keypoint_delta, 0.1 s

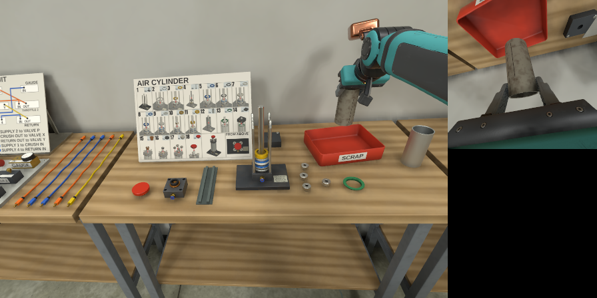R 354 320 739, 5 72 69, -100 0 7, 55. Base. Camera 539, -5 56 83, 100 9 0

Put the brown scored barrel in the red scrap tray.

R506543502497500499506501499 B500500500
